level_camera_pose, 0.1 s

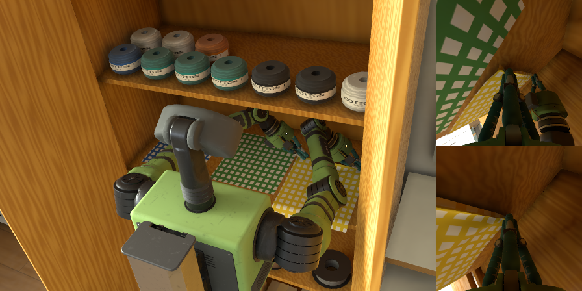R 337 1050 1166, 67 74 -7, 52 -40 75, 3. L 164 1049 1253, 65 75 -14, 61 -40 69, 2. Camera 1073, -8 61 79, 99 13 0
R584762541567574493552460575003 L541762563565575486561460569002

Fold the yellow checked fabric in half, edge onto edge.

R585759542571571500550449570000 L541759564569572494558450564000
